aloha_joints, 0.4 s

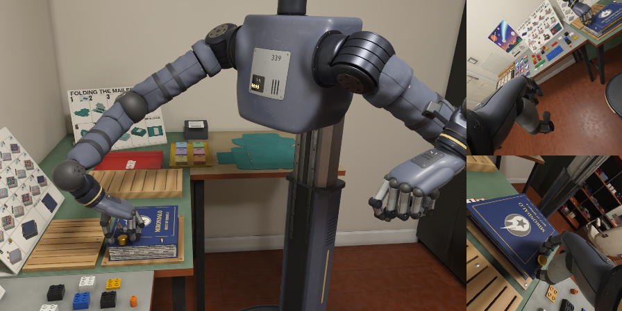R joints 55 26 -76 64 93 -96 -127, 462 -165 71, 0 1 -100, -95 30 1, 36, tips 15 21 124, 23 72 125, 6 72 125, -10 40 66, -21 39 59. L joints -47 34 73 135 93 -90 -33, 229 434 303, 0 0 -100, -88 48 0, 22, tips 16 -21 107, 17 -73 108, 6 -44 74, -10 -40 66, -21 -39 60. Torso joints 810. Base. Camera 823 685 631, -61 -71 -35, -76 65 2
[-0.818, 0.596, 1.273, 2.351, 1.616, -1.575, -0.582, 0.23, 0.016, -0.021, 0.107, 0.017, -0.073, 0.108, 0.006, -0.044, 0.074, -0.010, -0.040, 0.066, -0.021, -0.039, 0.060, 0.958, 0.448, -1.329, 1.110, 1.620, -1.684, -2.225, 0.38, 0.015, 0.021, 0.124, 0.023, 0.072, 0.125, 0.006, 0.072, 0.125, -0.010, 0.040, 0.066, -0.021, 0.039, 0.059, 0.810, 0.000, 0.000, 0.000]

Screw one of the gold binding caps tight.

[-0.818, 0.596, 1.274, 2.352, 1.616, -1.575, -0.580, 0.23, 0.016, -0.021, 0.107, 0.017, -0.073, 0.108, 0.006, -0.044, 0.074, -0.010, -0.040, 0.065, -0.021, -0.039, 0.060, 0.957, 0.449, -1.329, 1.113, 1.617, -1.681, -2.206, 0.25, 0.015, 0.027, 0.124, 0.023, 0.068, 0.125, 0.006, 0.068, 0.125, -0.010, 0.040, 0.066, -0.021, 0.039, 0.059, 0.810, 0.000, 0.000, 0.000]
